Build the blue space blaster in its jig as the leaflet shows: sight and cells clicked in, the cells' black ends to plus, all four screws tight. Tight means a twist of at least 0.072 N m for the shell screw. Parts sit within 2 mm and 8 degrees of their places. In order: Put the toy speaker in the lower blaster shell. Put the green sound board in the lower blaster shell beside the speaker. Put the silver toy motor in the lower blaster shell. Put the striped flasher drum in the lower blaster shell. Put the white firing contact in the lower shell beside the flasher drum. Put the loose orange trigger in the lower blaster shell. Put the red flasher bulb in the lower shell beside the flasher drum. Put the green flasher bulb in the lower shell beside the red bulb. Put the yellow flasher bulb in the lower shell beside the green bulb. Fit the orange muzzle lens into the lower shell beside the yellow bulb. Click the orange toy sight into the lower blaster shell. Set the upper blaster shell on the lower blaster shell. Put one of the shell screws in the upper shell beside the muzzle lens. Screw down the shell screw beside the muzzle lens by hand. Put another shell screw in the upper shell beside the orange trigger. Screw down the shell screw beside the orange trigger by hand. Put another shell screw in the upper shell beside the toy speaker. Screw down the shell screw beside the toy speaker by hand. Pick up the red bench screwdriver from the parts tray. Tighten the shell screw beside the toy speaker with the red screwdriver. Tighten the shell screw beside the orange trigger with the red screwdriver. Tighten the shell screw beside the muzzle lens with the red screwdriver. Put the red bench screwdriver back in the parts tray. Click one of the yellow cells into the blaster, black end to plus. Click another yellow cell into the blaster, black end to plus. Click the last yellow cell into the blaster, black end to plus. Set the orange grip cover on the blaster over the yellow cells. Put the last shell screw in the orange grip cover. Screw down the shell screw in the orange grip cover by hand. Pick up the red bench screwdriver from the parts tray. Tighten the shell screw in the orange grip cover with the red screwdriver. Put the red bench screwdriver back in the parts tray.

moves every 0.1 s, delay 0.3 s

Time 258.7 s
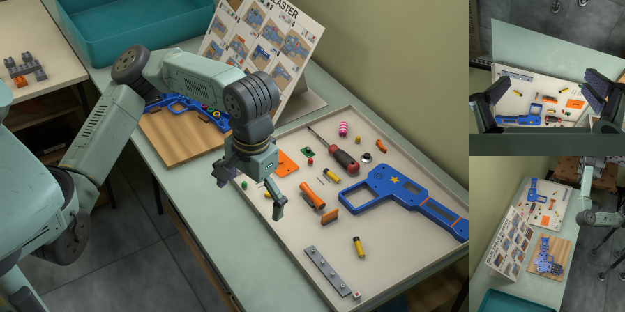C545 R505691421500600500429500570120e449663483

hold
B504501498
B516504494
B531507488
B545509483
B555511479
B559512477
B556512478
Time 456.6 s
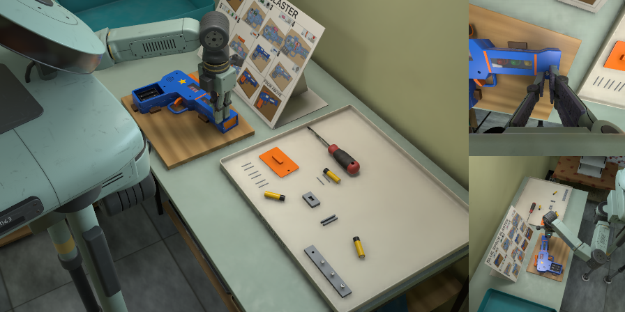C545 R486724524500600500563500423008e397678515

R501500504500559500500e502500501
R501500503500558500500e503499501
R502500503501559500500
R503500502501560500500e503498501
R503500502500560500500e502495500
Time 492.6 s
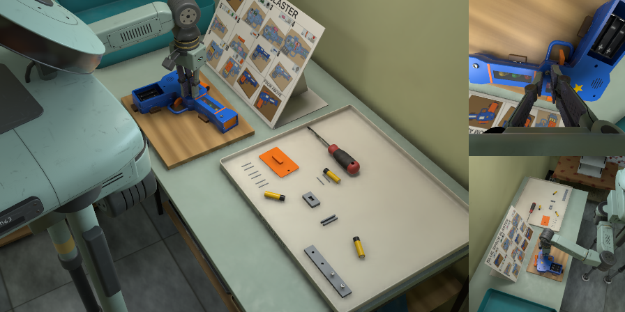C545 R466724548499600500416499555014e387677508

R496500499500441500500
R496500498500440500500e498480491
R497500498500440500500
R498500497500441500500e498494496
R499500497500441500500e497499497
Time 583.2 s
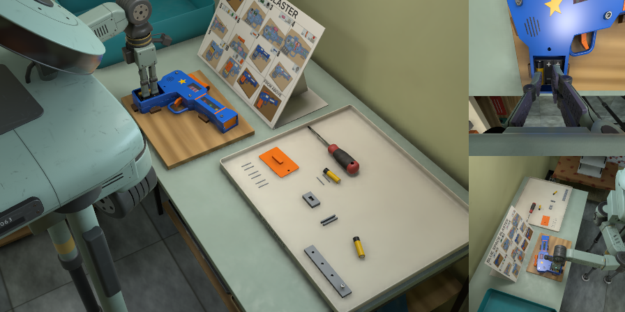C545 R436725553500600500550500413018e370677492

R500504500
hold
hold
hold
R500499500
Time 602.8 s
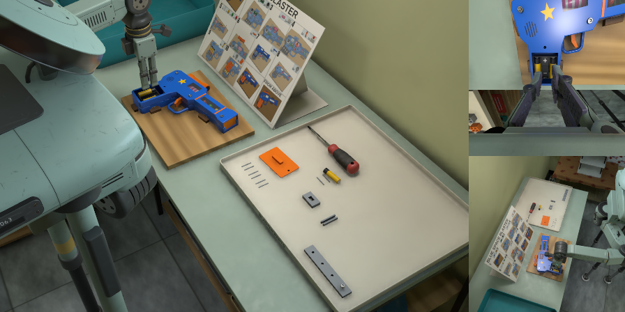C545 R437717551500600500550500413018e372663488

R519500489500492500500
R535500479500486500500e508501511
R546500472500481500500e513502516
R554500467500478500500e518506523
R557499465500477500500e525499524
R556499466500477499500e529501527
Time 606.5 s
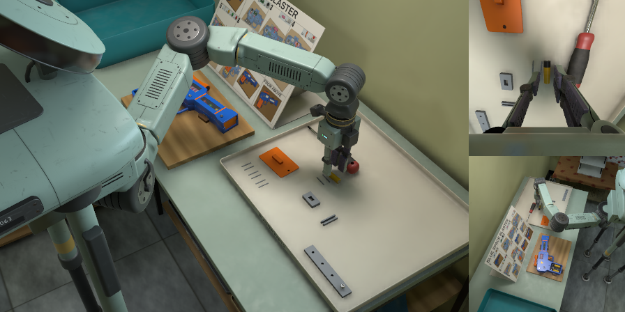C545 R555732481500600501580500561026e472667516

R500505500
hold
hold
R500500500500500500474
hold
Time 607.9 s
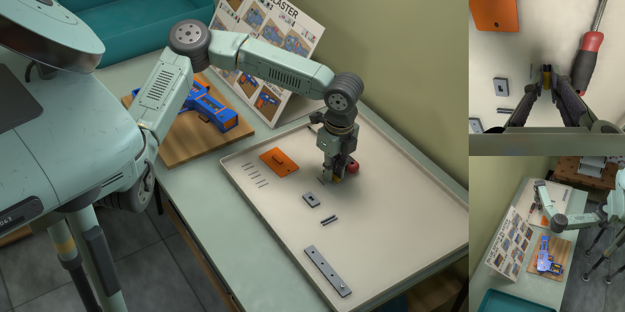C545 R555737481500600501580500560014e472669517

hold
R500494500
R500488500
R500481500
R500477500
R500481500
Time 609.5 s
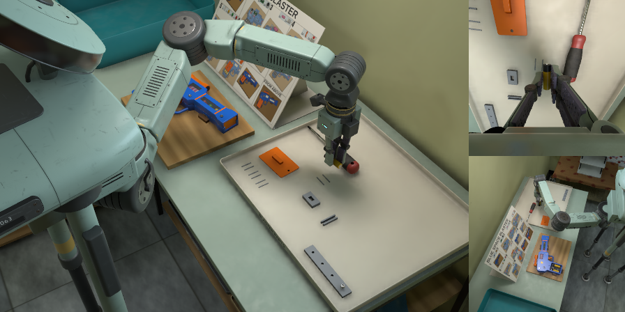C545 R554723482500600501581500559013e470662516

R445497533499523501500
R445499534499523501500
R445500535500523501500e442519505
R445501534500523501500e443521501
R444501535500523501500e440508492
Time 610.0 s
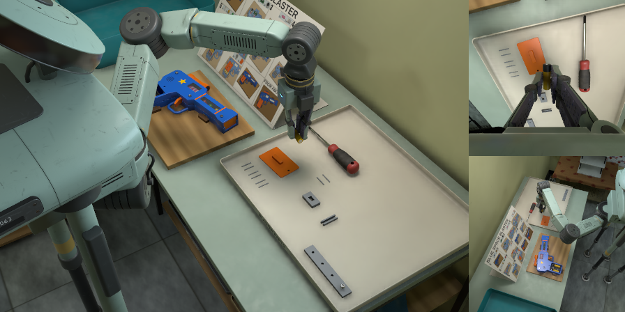C545 R530714496501600500596499529013e443664522

R444500535500523501500e441505487
R444500534501523501500e443499481
R445501534500523501500e445501478
R444500535500523501500e449497474
R444500535500523501500e454502474
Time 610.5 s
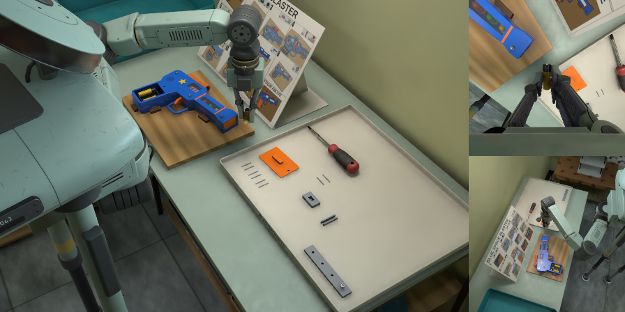C545 R504714512501600500600499492013e412671519

R444500535501523501500e459496471
R445501534501523501500e464501473
R445500534500523501500e469495472
R446500534500523500500e474498475
R448501533500522500500e478502479
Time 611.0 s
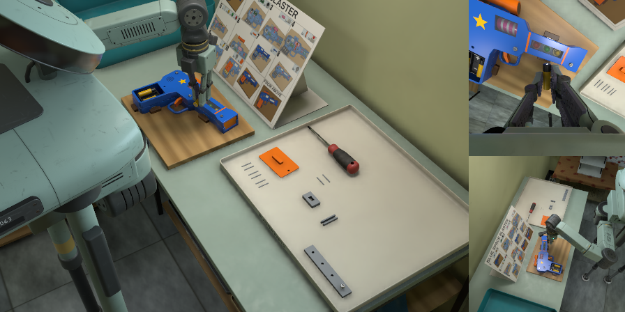C545 R474714529501600500588499452013e386671505

R453505529501520500500e483501482
R464511523501516501500e488501487
R475515516501511501500e492505493
R487518508500506501500
R495516503
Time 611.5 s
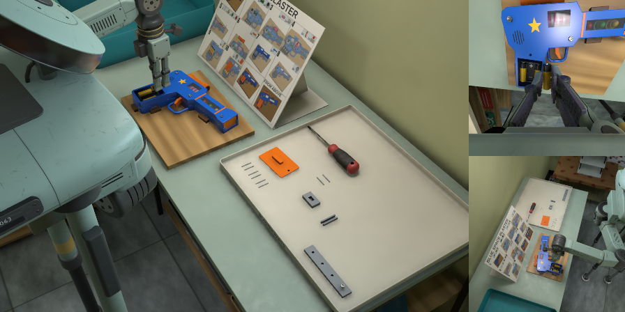C545 R443715548501600499559499419013e373671493

R499510501500501500500
R500504500
hold
hold
hold
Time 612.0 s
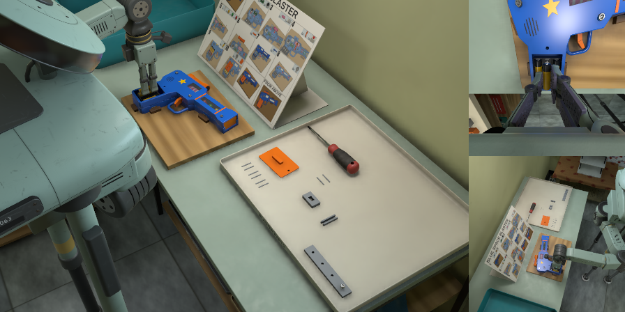C545 R436723552500600500550500413013e370674491

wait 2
R501502500
R501505500
R501507500
R500507500
R500506500501500500500
R500504500501500500514
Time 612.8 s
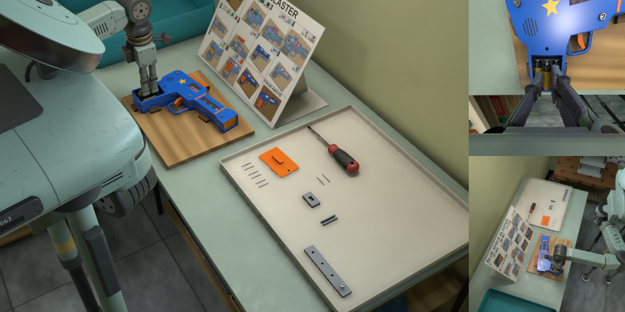C545 R436724552500600500550500413013e370675491

R500502500500500500503
hold
hold
hold
hold
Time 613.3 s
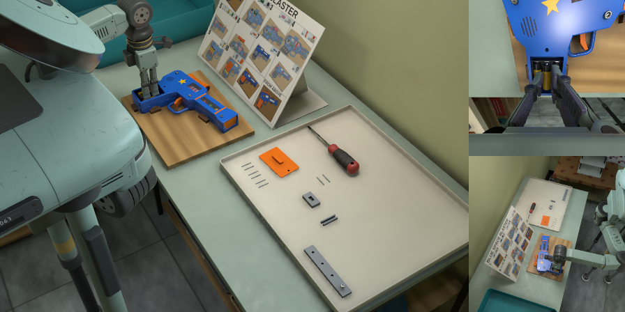C545 R436726552500600500550500413015e370676491

R500498500
R500496500500500500492
R500496500500500500490
R500497500
hold
R500500500
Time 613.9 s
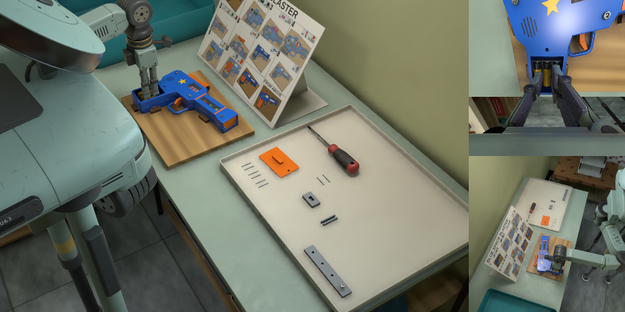C545 R436725552500600500550500413015e370676491

R500502500
R500503500
R500504500
R500505500
R499505500
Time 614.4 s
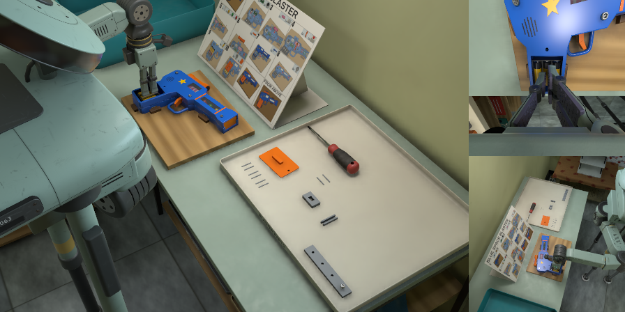C545 R436725552500600500550500413003e370675491

R499504499
R498503499
hold
hold
R500503500
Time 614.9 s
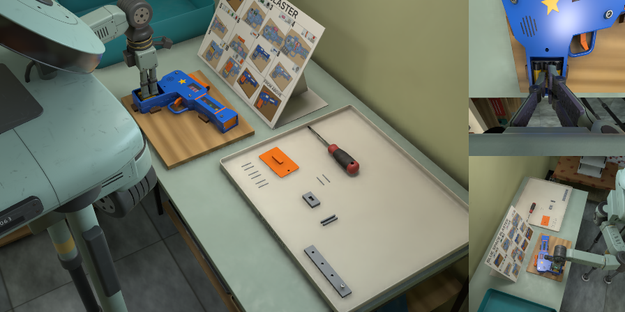C545 R436726552500600500550500413002e370676491

R501503501
R502502502
R502500502
R501498501
R500497499
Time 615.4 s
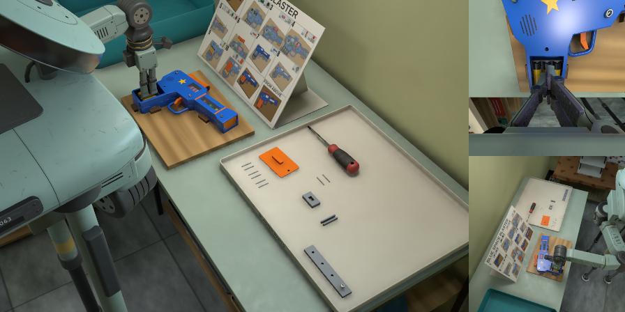C545 R436726552500600500550500413000e370676491

R499496499
hold
R500501500
R500504500
R500506500
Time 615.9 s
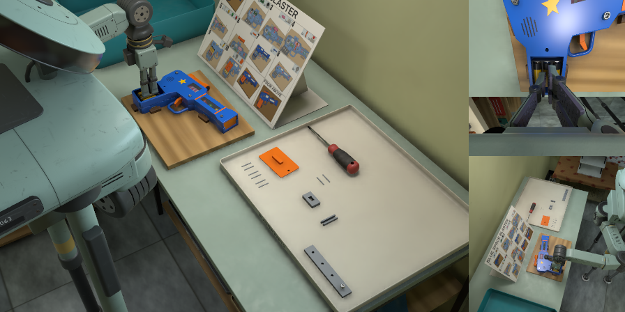C545 R436725552500600500550500413003e370676491

R500505500
R500504500
hold
hold
hold
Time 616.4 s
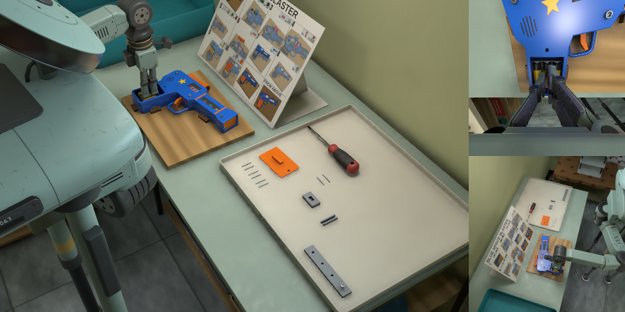C545 R436726552500600500550500413003e370676491

R500499500
R500492500
R500483500
R500477500
R500480500
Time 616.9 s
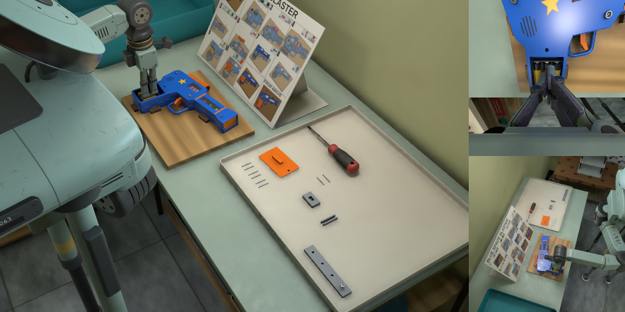C545 R436726552500600500550500413000e370676491

R500487500
R500494500
R500498500
hold
hold
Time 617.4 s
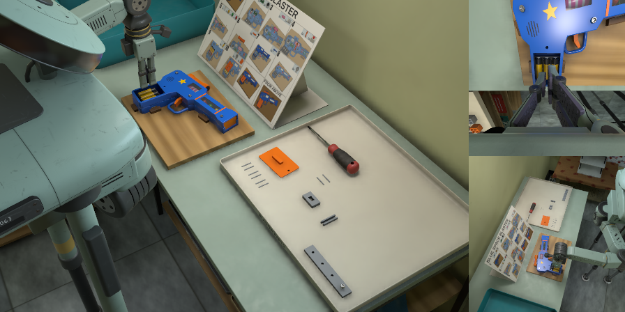C545 R436717552500600500550500413003e371672491

R507500495500504500521
R516500489500508500500
R530500480500515500500
R541499472500520500500
R550499466500525500500
R552499465500526500500
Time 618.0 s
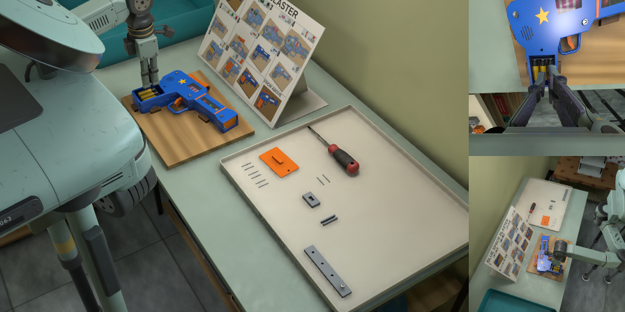C545 R439717550500600500545500411008e372671492

R554499464500526500500
R553499464500526500500
R553499464499526499500
R552499465499526499500
R553499464500526499500
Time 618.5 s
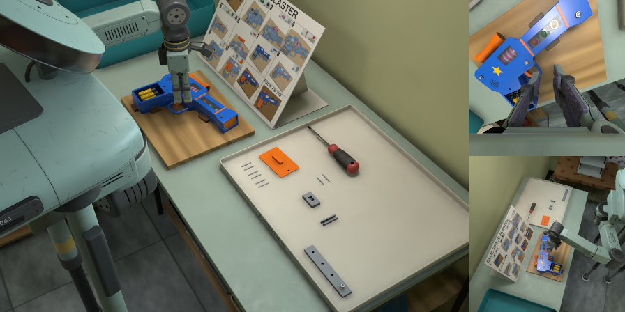C545 R462716535500600501508501400024e382670502

R552499464500526500500
R552499464500526500500
R552501465499526499500
R550505467499525499500
R546510469500523499500
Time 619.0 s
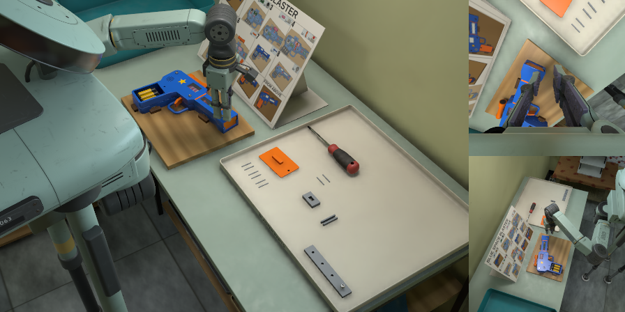C545 R493716515500600501457501410024e404668515

R539517473500519499500
R529522480500514499500
R517521489500509499500
R508517495
R502510499500501500500
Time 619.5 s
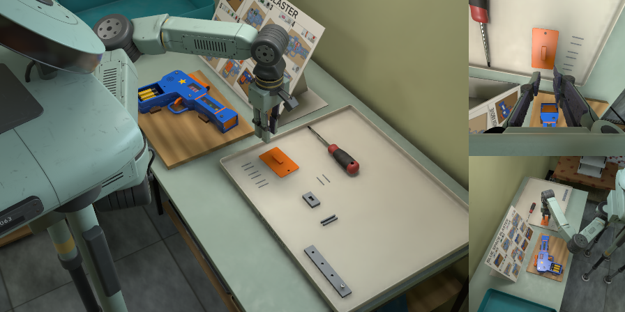C545 R518720498500600501423500436024e432668523

R500504500
hold
hold
hold
hold
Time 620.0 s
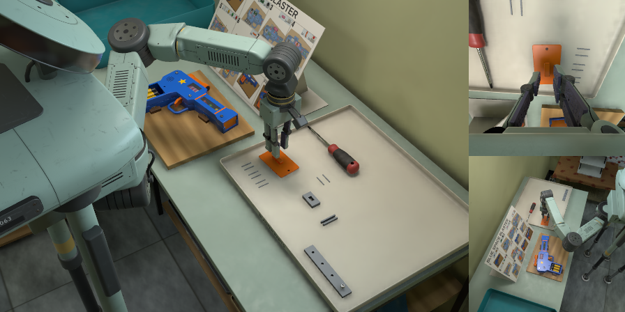C545 R523727495500600501418500443024e438672524

hold
R500506500
R500511500
R500515501
R500515501
R500514500
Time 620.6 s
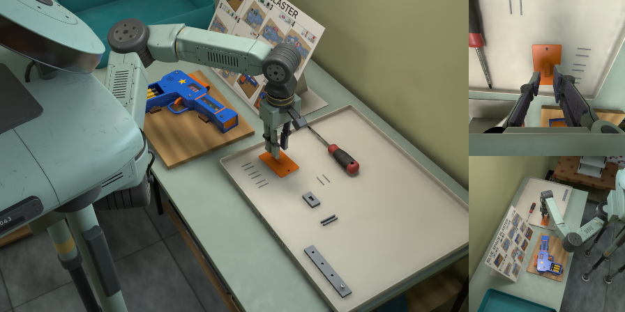C545 R523729495500600501418500443024e437672524

R500512499
R500508500
R499505500
hold
R500501500
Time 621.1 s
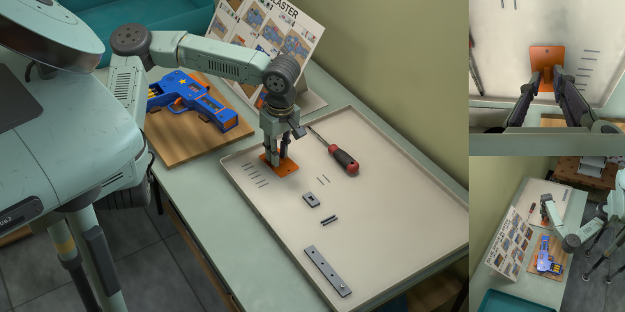C545 R523736495500600501418500443024e438676525

R500500500500500500476
hold
hold
hold
hold
hold
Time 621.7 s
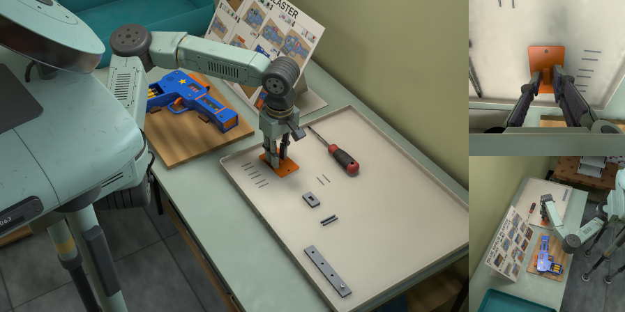C545 R523736495500600501418500443023e437676525

hold
hold
hold
hold
R500495500
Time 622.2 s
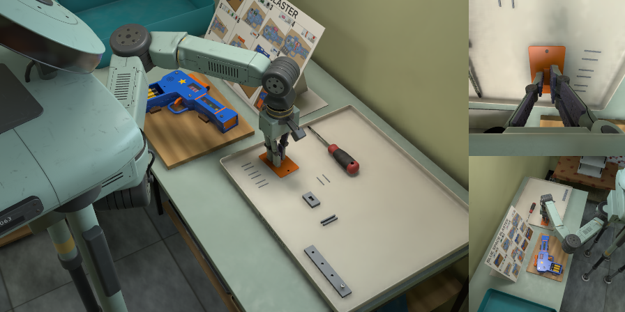C545 R523736496500600501418500443011e437676525

R500488500
R500481500
R500478500
R500481500
R500487500
R501494500
R501498500
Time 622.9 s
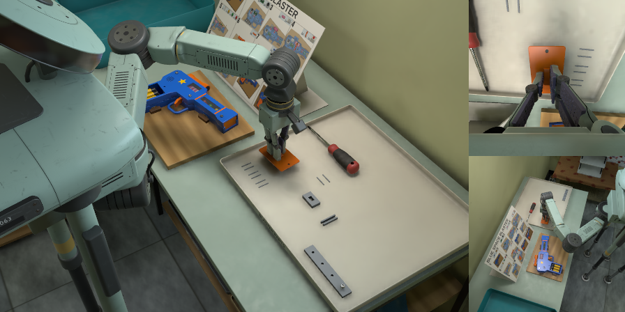C545 R523730496500600501418501443011e437673524

hold
hold
R498491501500499500500
R493481505500496500500
R479475515500489500500
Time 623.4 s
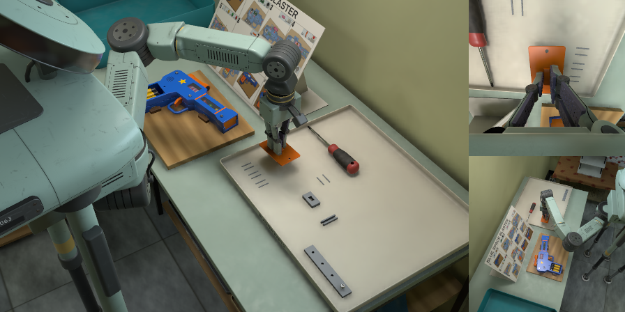C545 R523726496500600501418500443011e437671524

R464475525500482500500
R453482532499477500500
R447490536499474501500
R446497537500473501500
R446499537500473501500
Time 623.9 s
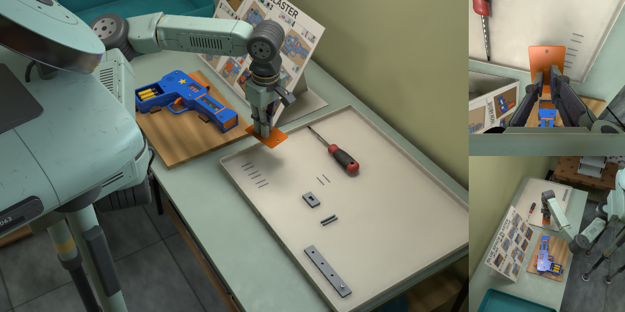C545 R512716503501600501430501428011e427667522

R446500537500473501500
R446500538500473501500
R445501539500472501500
R446500538500472500500
R446500537501473500500
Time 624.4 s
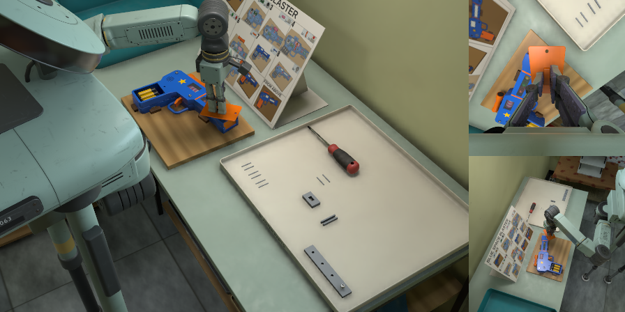C545 R486714520500600500468500405011e397668512

R445500538501473501500
R447501537500474501500
R451502534500475501500
R459506528500479500500
R469510522501484500500
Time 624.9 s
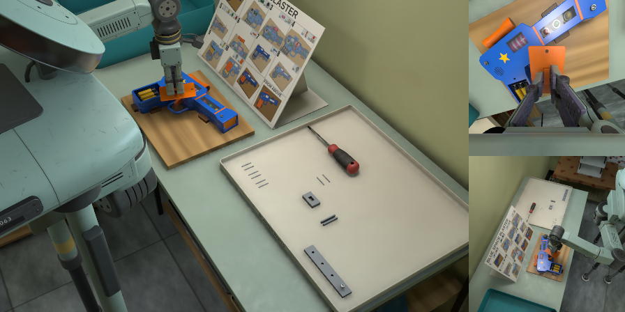C545 R457714539501600500518500402011e378670498

R483514513501491501500
R493514505
R499509501500499500500
R500504501
R500501501500500500500
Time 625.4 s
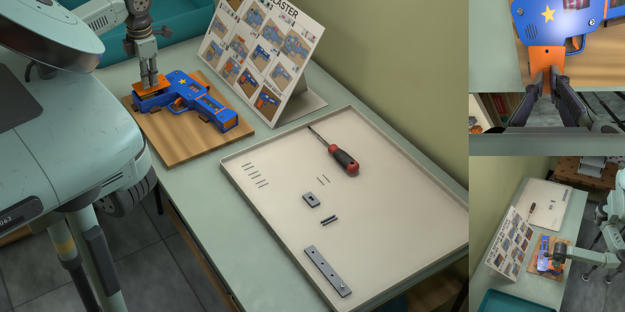C545 R437719552500600500550500413011e371672492

hold
hold
hold
hold
R500503500
R500505500501500499500
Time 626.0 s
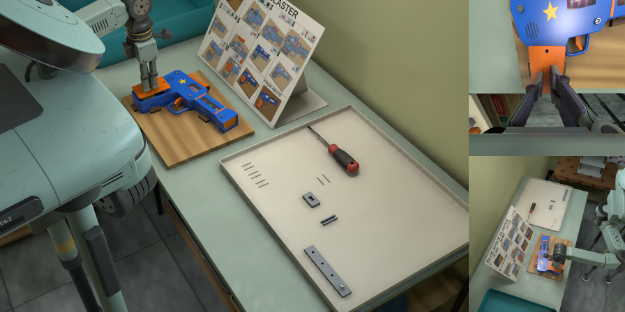C545 R437721552500600500550500413011e371673492

R500505500
R500504499
R500503499
R500503500
R500501500
R501501500
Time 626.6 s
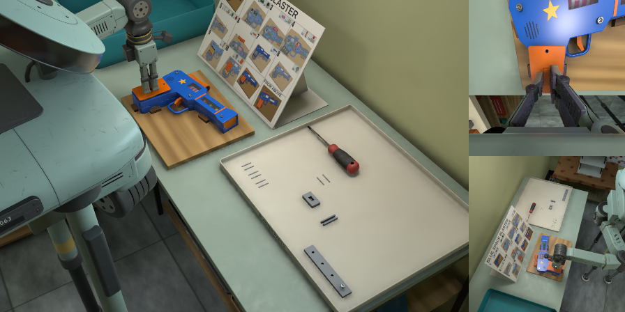C545 R437723552501600501550500413011e370675491

hold
hold
R500501501
hold
hold
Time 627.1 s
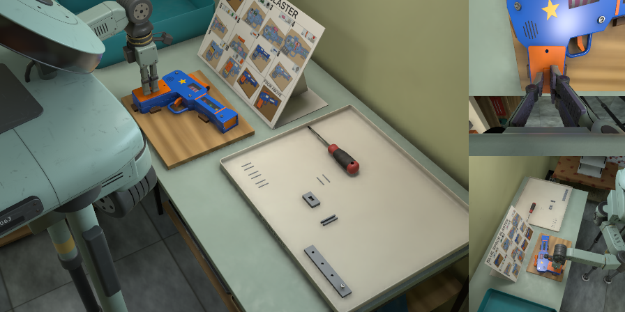C545 R437723552501600501550500413011e370675491

R500501500
hold
hold
R500502500500500500514
R500502500500500500506
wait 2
R500495499
R500486499
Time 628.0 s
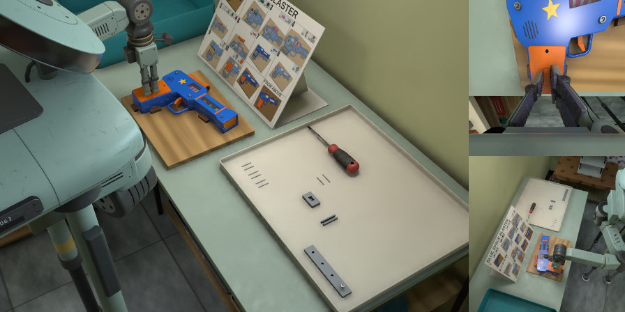C545 R437724552500600501550501413015e371675492

R500479500
R500480500
R500485501
R500493500
hold
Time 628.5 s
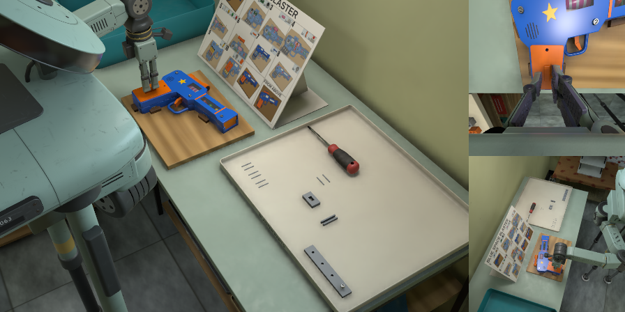C545 R437719552501600501550500413017e371673491

hold
hold
R505500493
R513500483499499500500
R524500470499498501500
R534500459499498502500
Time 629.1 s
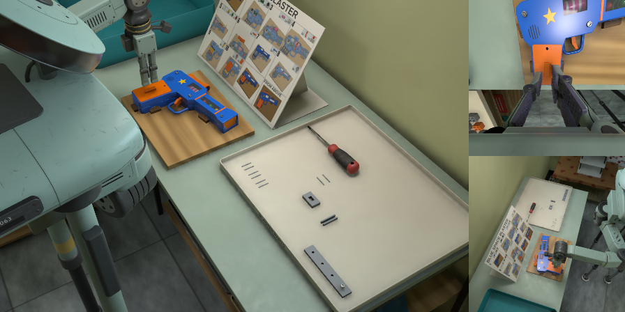C545 R437715552501600501550500413017e372671491

R538500453499498502500
R540500450499497501500
R540499449499497501500
R540499450498498501500
R541500449498498501500e525489518
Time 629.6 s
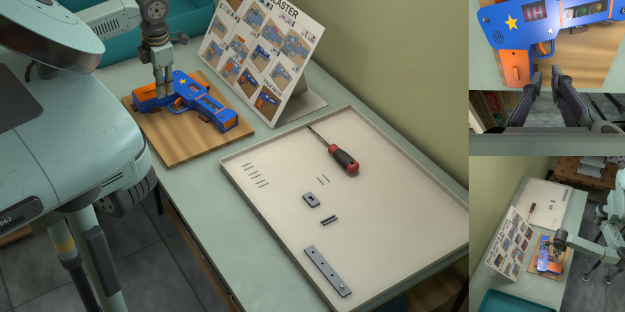C545 R450715536498600500552501415017e374667492

R540500450498497501500e529497524
R540500450498497500500e535501528
R540500450499497500500e541502530
R540500449499498500500e548500529
R540500449499498500500e554500527
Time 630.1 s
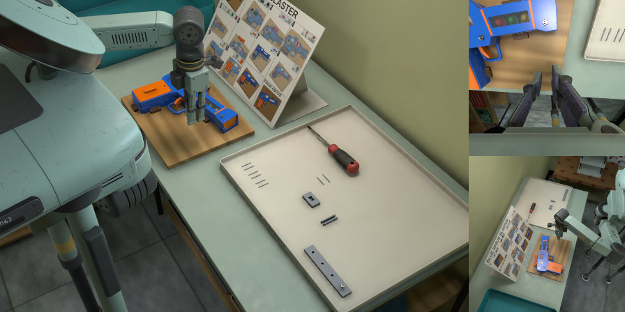C545 R472715509495600498556501417017e385660500

R540500448499497500500e561503527
R540500447499497499500e567503523
R540500447499497499500e572504518
R539500447499497499500e576506511
R539500448499498499500e575504503
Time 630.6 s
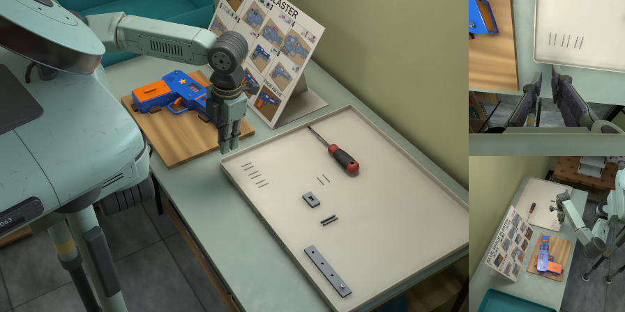C545 R491715486494600498560501420017e411660515

R539500448500498499500e578507497
R538500447500497498500e576502487
R537500447500497498500e573506482
R537500447500497498500e569503475
R538501447500498498500e567506469
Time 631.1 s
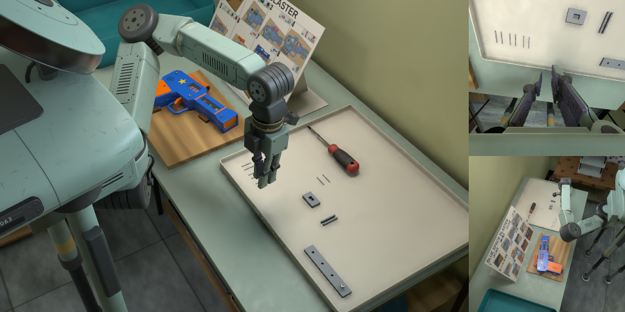C545 R514715456495600497564501423017e451661520

R538501446501498498500e563505464
R538503446501497498500e557502459
R536506450501497498500e546498458
R533509453500498497500e538498459
R529515459500498497500e532503464
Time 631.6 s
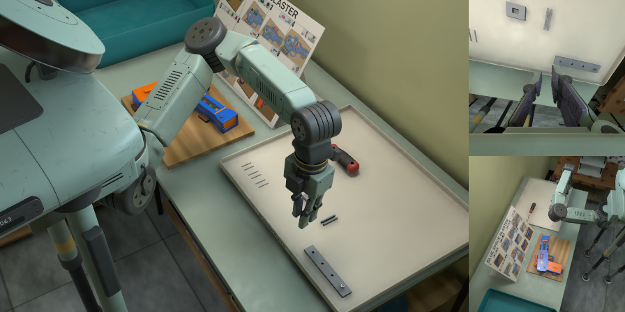C545 R534715429497600499567501426017e488663506

R523520469
R514520482500499499500
R508517492
R503509499
R502504500
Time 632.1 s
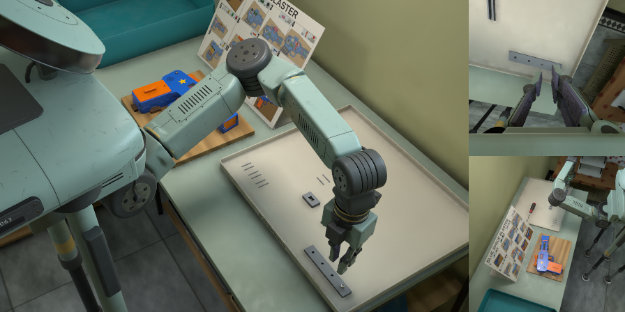C545 R550721406499600501570501429017e509664486

R501501500
hold
hold
hold
hold
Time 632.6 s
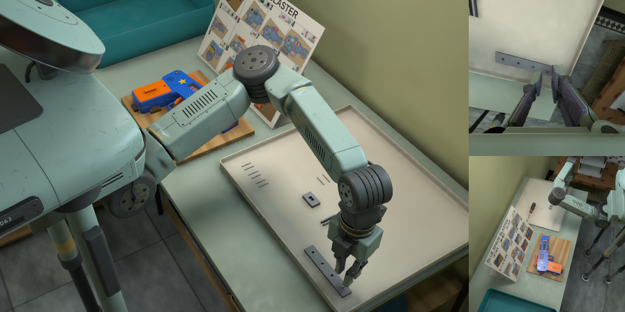C545 R552726404500600501571501429017e511665484

R501505500
R501511501
R501516500
R501516500
R500514500
R500511500
R500508500
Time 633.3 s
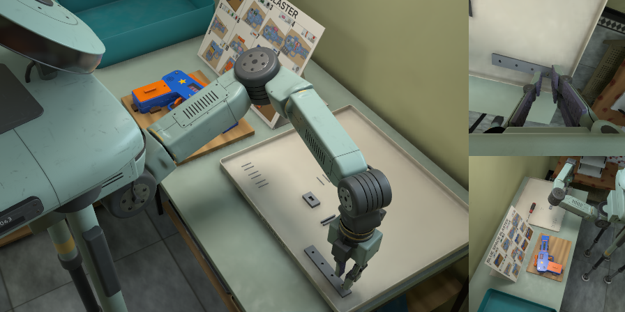C545 R552729404500600500571500429017e511667484

R500505500
hold
R500501500
R500500500500500500483
hold
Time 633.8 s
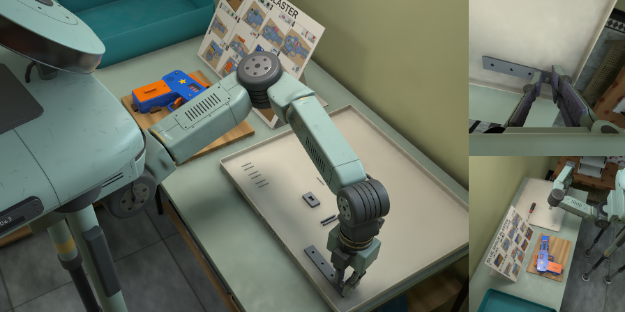C545 R552735404500600501571501429017e512669485

hold
hold
hold
hold
hold
